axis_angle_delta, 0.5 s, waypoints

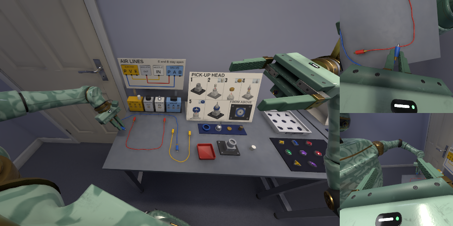R 395 -45 452, -43 90 -7, 89 44 11, 110. L 407 415 77, -2 -45 -89, -100 4 0, 12. Base. Camera 151 29 570, 65 25 -71, 36 -93 0

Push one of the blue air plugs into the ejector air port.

right position: 0.0 0.0 0.0
left position: 3.1 1.4 0.0; rotation: 0.00 0.00 1.00 33.2; gripper: 0.0
base: 0.0 0.0 0.0
